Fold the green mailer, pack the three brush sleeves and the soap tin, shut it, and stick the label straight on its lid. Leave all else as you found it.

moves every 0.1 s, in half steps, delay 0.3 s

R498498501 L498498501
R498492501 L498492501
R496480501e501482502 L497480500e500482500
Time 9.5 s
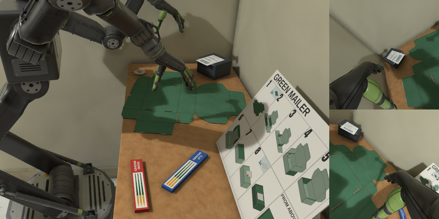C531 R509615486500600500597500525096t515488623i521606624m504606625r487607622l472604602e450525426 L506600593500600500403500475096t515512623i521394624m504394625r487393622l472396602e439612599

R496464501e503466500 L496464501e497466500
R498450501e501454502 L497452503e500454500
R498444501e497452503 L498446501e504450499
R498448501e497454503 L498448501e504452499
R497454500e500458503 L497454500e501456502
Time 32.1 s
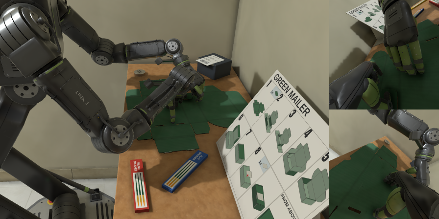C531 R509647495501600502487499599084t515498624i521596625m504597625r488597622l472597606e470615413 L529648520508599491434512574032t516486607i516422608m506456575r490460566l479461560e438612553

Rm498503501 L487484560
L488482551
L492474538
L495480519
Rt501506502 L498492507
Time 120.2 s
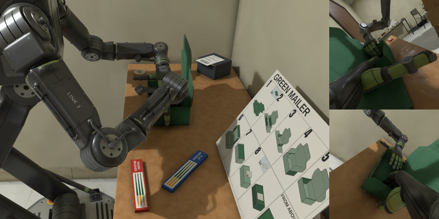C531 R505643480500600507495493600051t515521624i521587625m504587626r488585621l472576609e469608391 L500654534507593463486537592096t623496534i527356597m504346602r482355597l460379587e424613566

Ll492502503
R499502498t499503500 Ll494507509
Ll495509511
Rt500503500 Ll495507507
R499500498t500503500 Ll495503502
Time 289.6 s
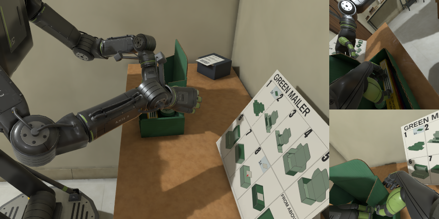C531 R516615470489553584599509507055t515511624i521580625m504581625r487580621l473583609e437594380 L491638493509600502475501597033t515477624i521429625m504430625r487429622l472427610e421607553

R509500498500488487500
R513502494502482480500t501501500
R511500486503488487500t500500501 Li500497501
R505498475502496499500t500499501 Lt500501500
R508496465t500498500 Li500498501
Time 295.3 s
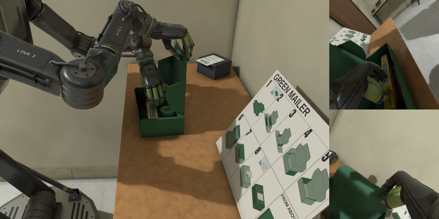C531 R517586483541591507590458515001t515535624i521550625m504552624r487552622l472554610e458572403 L490638500508600502463501593031t515476624i521430625m504430625r487429622l472427610e416609557

R464508493505500465500t502519493i499490496m500497499 Lt502502501
R452518492509500454500
R455526493511500450500e470554470 Lt501502501
R464536493511502450500e470554478
R469548494510502448500e465560485 Li500497501
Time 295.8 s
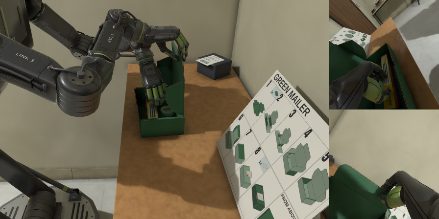C531 R514586483552585508584447515000t516536624i521550625m504552624r487551622l471553609e456575400 L490638500508600502463501593031t515476624i521430625m504430625r487429622l472427610e417609557

R478558495510500448500e462562492 Lt502503501
R486564496510500448500e467556501
R493560498509500451500
R498554501509500457500 Lt502504500
R501548502508500462500
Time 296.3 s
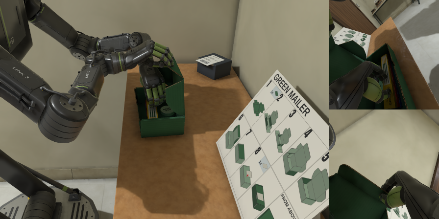C531 R505593481588544514544410508000t516539623i521551625m504552625r487552623l471553609e448589395 L489638500509600502463501593030t515475625i521430625m504430625r487429622l472427610e417609557

R506542501506498469500
R504522502501498489500
R497494500497500515500t501519492r501497499
R497474500497500531500
R500466500495500535500e511474478 Lt501502501
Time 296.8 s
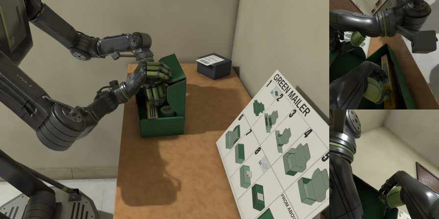C531 R505602481598509517509400502000t516537624i521552626m504553624r487551622l473552609e443599400 L490638500509600502463501593032t515477624i521431625m504430625r487429622l472427610e417609557

R506464501493500536500e517468483
R510462502493500536500
R507472502496500527500 Lt500502501i500496501
R501486502
Lt500502500
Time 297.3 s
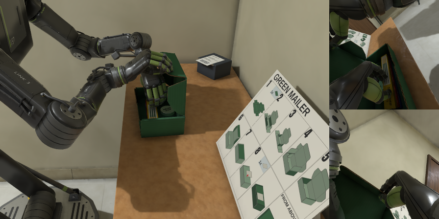C531 R505595481592536515536407506000t516538624i521551625m504552624r487551623l473552609e445595396 L490638500508600502463501593031t516477625i521430625m504430625r487429622l472427610e417609557

R498498501500500500500
hold
Rt502517494i499490496m500497499 Lt500501500
Rt501508497i499495498m500499499r500498499
Rt500499500i500501500m500501500r500501500 Li500495500
Rt500498500i500502500m500503500r500503500l500503500
Rt500496500i500505500m500504500r500504500l500505500
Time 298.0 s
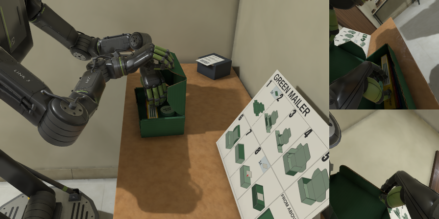C531 R506593481589544514543410508000t516538624i521551625m504552625r487552623l473552609e447592395 L490638500508600502463501593032t515477624i521431626m504430625r487429622l472427610e417609557

Rt500488500i500515499m500512500r500517500l499514500 Li500496501
Rt500480500i500524499m500517500r501520500l500519501
Rt500485501i500519500r501515499l499517501
Rm500512500r501509499l500512500 Lt499501501
Rr500505499l501507499
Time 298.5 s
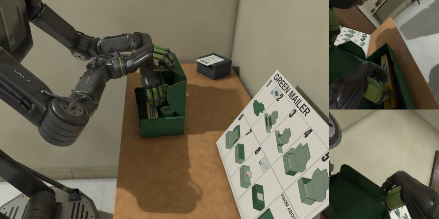C531 R506593481589544515543410507016t515530624i521561625m504561625r487563623l472561609e447592395 L490638500508600503463501593031t515476624i521430625m504430625r487429622l472427610e417609557

Rt500499500m500504501
hold
Rl500501500
R487492497 L493498501i500497501
R469482494 L487472500t499502500
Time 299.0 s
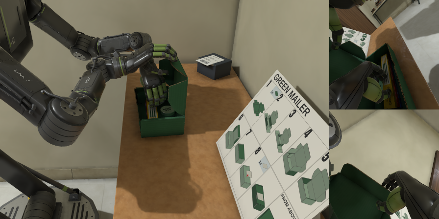C531 R506593481589544515543410507043t515518625i521576625m504576625r488576622l473578609e447592395 L490638500508600503463501593031t515476625i521429625m504430625r487429622l472427610e417609557

R458468493 L481442502t500501500
R457450491e505486493 L475422507t500499499i500502499
R470434498500500503500e516474500 L465432536499498498500i500503499e488492530
R489424506499500508500e524468514 L455454578497496500500i500503499
R512442524496500524500e531466532 L452472606497494500500
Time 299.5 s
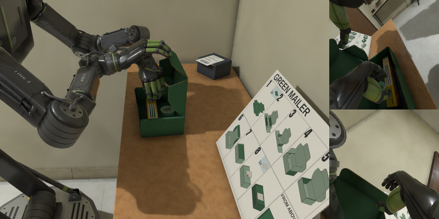C531 R500588480589544515544410507044t515517624i521576625m504576625r488577622l473579609e446592394 L487630500508600503463500593034t515477625i521427626m504430625r487429622l472427610e417608559

R533476543491500543500e536464553 L452478616496494498500
R547502555490500554500e534466568 L473484612490484498500
R550508555490500557500e529464574 L505490607482470494500
R550510552490500560500e526460579 L539496595476458489500
R550512552490500560500e523456585 L562500579473450486500
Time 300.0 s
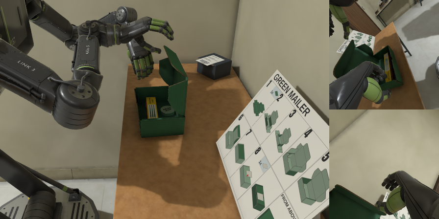C531 R501576485579560513559420510044t515517624i521577625m504576625r488577622l473579609e453584401 L477621521510600501459503591031t515476624i521430625m504430625r487429622l472427610e406606574

R546512547492500553500e516458580 L577506556474450487500
R539508538494500543500 L589510533476456489500
R525504521497500528500 L590514496482468491500
R509500505 L583520456
R500500497 L569528433500496497500
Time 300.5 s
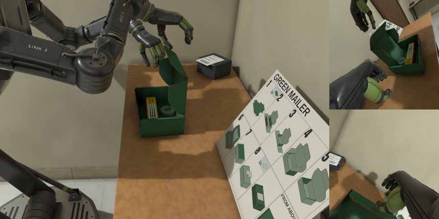C531 R514581501532595505593468516044t515517624i521577625m504576625r488577622l473579609e460573422 L491620545523596484428528563031t515476624i521430625m504430625r487429622l472427610e395608579

L553536431
L532546441
L515548452
L505536468
L500514484
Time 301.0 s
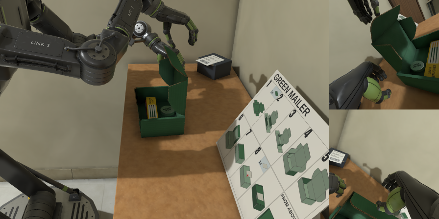C531 R516582503524597504596476516044t515517624i521577625m504576625r488577622l473579609e460570428 L510629533528594481422534553031t515476624i521430625m504430625r487429622l472427610e407611566

hold
hold
hold
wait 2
R498496494
L497496497
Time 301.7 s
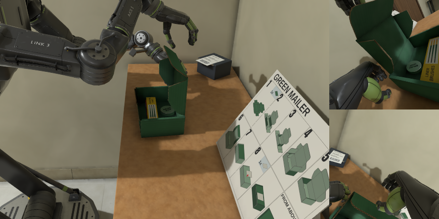C531 R516582503524597504596476516044t515517624i521577625m504576625r488577622l473579609e460570428 L512635528528594481422534553031t515476624i521430625m504430625r487429622l472427610e408613561

hold
hold
R496500498 L497498497t500502500i500498500m500498500r500498500l500499500
R486514496 L497506490t500513500i500487500m500487500r500488500l501490500
R471526493 L493514482
R447528489500500497500 L490522485500498500500r500491500l500492499
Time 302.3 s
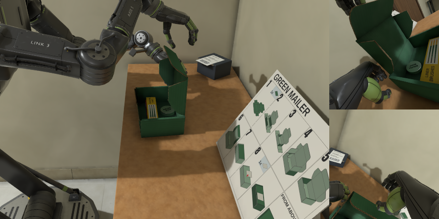C531 R516582502524597504596476516044t515517624i521577625m504576625r488577622l473579609e460570427 L512635528528594481423534553031t515476624i521430625m504430625r487429622l472427610e408613561

R429522486502500493500 L489522493l499496499
R422526483501500492500 L486516496
R423534485501500492500e487534474 L486508496l500498500
R430542487501500486500e485534476 L486502496
R437546489502500480500 L487500497
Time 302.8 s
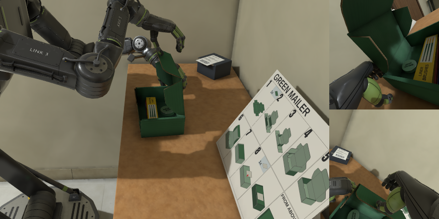C531 R504588500528596505595472516042t515519624i521577625m504576625r488577622l473579609e459577423 L510640526528594481422534553057t515489624i521417625m504417625r487417622l473416609e406615559

R448548490503500482500 L490500498
R458548493505500483500 L493498498
R471548493502500483500m501498500
R481548495502500483500
R490548498502500483500m501497499e486522486
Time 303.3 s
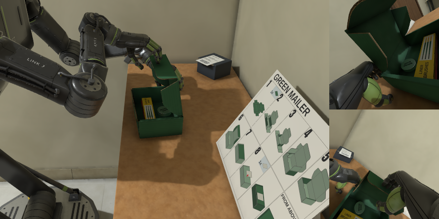C531 R487600498543590507589457515045t515518624i521577625m503578626r488577622l473579609e454587417 L507641525528594481422534553057t515489624i521417625m504417625r487417622l473414609e403616560

R496544498503500485500i500499500
R504538499503500485500m500499500
R507534499502500483500i500497500m500501500
R504530499500500482500
R496528498503500482500
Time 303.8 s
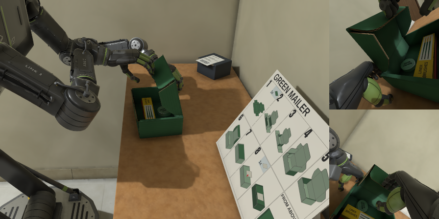C531 R484611497557581510580442513044t515517624i521578625m504575625r488577622l473579609e449595413 L507641525528594481422534553057t515489624i521417625m504417625r487417622l473414609e403616560

R492530496505500483500
R490530498503500487500e490512498
R493518498501500492500
Ri500501500
hold
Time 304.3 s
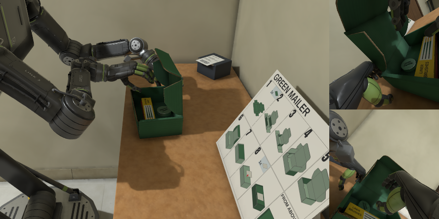C531 R485619497569572512571431512044t515517624i521576625m504576625r488577622l473579609e445600412 L507641525528594481422534553057t515489624i521417625m504417625r487417622l473414609e403616560

hold
R489468493499498511500 Li501500501
R481436487495498522500
R478410482494498531500e529462497
R479394481493498536500e535452508
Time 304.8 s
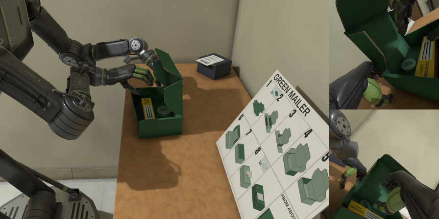C531 R484621497570570512569429512044t515517624i521576625m504576625r488577622l473579609e445601412 L507641525528594481422534553057t515489624i521417625m504417625r487417622l473414609e403616560

R496386488492498538500e537444524
R517388499492498538500e537438537
R540396508492498538500e540420537 Li499500499
R555410514492496535500e542398523
R571450517496498524500e533402502
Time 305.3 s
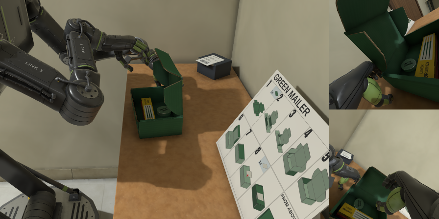C531 R480595493545589508587454517044t515517624i521577625m504576625r488577622l473579609e452590413 L507641525528594481422534553057t515489624i522417626m504417625r487417622l473414609e403616560

R582490521499500514500e519432498
R589510521499500508500e508466509
R583518520499500506500e502488519
R551532512500500503500
R513546503501500504500
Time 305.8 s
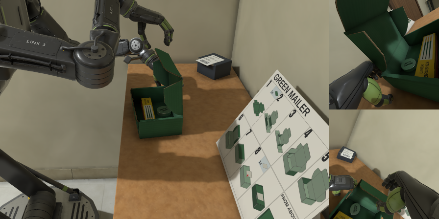C531 R498581498522597504595478520044t515517624i521577625m504576625r488577622l473579609e461567418 L507641525528594481422534553057t515489624i521417625m504417625r487417622l473414609e403617560

R477546493497500513500 L492496496500496500500
R455538485496500521500 L486496496500492500500
R445538486496500524500 L486498496
R449542488495500522500 L486498496
R451550488494500521500 L489498496
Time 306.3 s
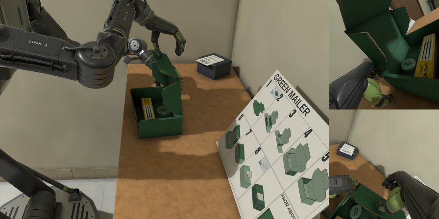C531 R504591500513599502597487521043t515518624i521577625m504576625r488577622l473579609e461569421 L506641525528594482421534551057t515489624i521417625m504417625r487417622l473414609e402617560

R454552488496500514500t499498500 L490498498
R458548490501500492500i500499500 L492498496
R464538491506500469500m499499501 L493496498
R477520493505500475500t500502500m499500501r500496500l500497500 L495496497
R492506496502500490500t501509499i500496500m500499500r500495500l500495500
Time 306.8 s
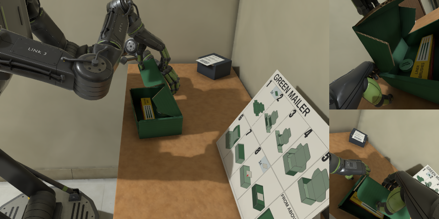C531 R490603497497600499598503521046t515516624i521577625m504577625r488577622l473579609e459576419 L503641525529594482420534550057t515489624i521417625m504417625r487417622l473414609e399618560

hold
Rt501509499m500498499r500499500
R499500498t500507499i500496499m500498499r500499500l500498500 L499498498
Rm500498500r500499500l500498500
R496504498502500496500m500498500e501498494
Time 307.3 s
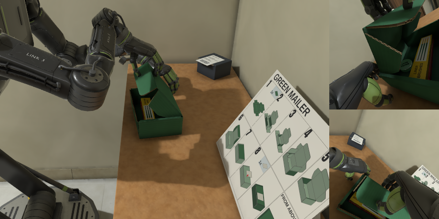C531 R487607497511599502597489521041t515520624i521575626m504576625r488573622l472574609e457581416 L503641524529594482420534550057t515489624i521417625m504417625r487417622l473414609e398618560

R488518494505498478500t500503500
R479530494508498460500t500501500i500499500l500499500
R478536492510498456500
R482536494510500456500t500500501r500499500
R486536496510500456500m500501500
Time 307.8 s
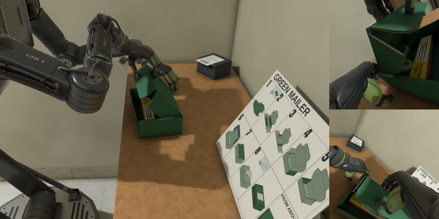C531 R486609496518598503596482521037t515522624i521573625m504574625r488572622l472572609e456582414 L503641524529594482420534550057t515489624i521417625m504417625r487417622l473414609e398618560

R486536496512500457500t500499500e480532488
R486534496509500464500t500496500i500503501m500502501r500505500l500507500
R489532496507500471500t500495500 Li501501500
R486526496505500475500i500503500l500506500 Li501501501
R483520495505500481500
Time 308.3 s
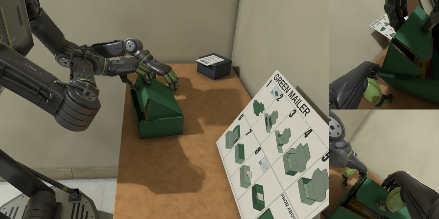C531 R483618496555583512581444518038t515521625i521573625m504574625r488571622l472571609e451592409 L503641524529594482420534550057t515489624i520417625m504417625r487417622l473414609e398618560

hold
R497502497t501499500 Li501502500
hold
Rt501500500
R500500500500498500500 Li501502500
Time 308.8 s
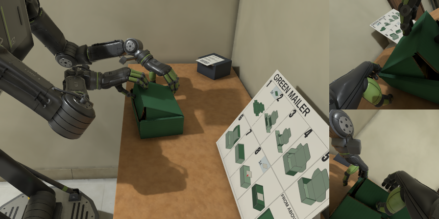C531 R480624495570570515568429515045t515516624i521576625m504576626r488577622l472578609e447598409 L503641524529594482420534550057t515489624i521416626m504417625r487417622l473414609e398618560

R496504498498498510500t501501500
R495508497493498523500
R495506497491500536500t501501500e512484496
R495502497490500544500t500501500 Li500502500
R495504497488500551500i500499500
R495504497489500553500m500499499e514480504
R494508499489500547500
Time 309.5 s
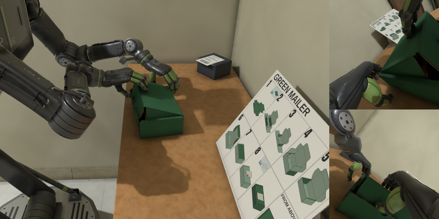C531 R479625494557581513579441518045t516517624i521577625m504577626r488577622l472578609e448596408 L503641524529594482420534550057t515489624i521417626m504417625r487417622l473414609e398618560

R494512499490500542500m500498499
R496516498492500535500m500497500
R497516497495500525500 Li500500499
R499512498497500513500
R499508498499500506500m500498500
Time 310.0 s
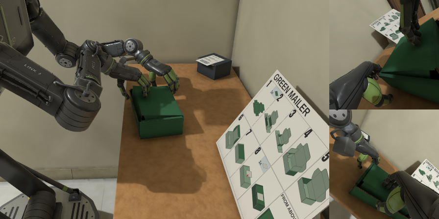C531 R476628494516599504596483522045t515517624i521576625m504578625r488577622l472579609e451592410 L503641524529594482420534550056t515489624i521418626m504417625r487417622l473414609e398618560

R497504500500500503500 Li500499500
hold
Li500499501
hold
R497500497m501500500 L499496498500498500500
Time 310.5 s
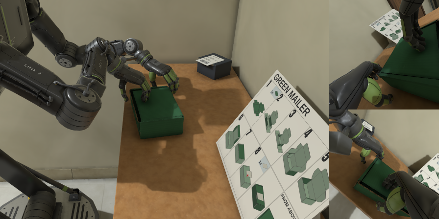C531 R476631494504600501597496523044t515517624i521576625m504575625r488577622l472579609e451592411 L503641524529594482420534550056t515489624i521418625m504417625r487417622l473414609e398618560

R499492498m500501500 L497494497500496500500
R497488503501500494500 L495492497500494500500
R489492522507498471500e499504514 L495488497
R484504534511498450500e491518520 L495488497
R487510526514498447500e484526513
R496512508513500456500e486522501 L494498499
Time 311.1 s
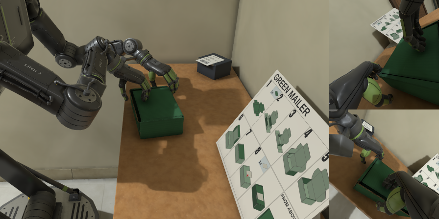C531 R476630494505600501597495523044t515517624i521576625m504576625r488577622l472579609e451592411 L502641524529594483419534548057t515489624i521417626m504417625r487417622l473414609e398619559

R506508501505500475500e490514498 L493498498
R510502500e497502500 L492498496
R510500500502500499500e503496500 L492498496
R510500500e503496500 L492498496
Rt500504500e502500499
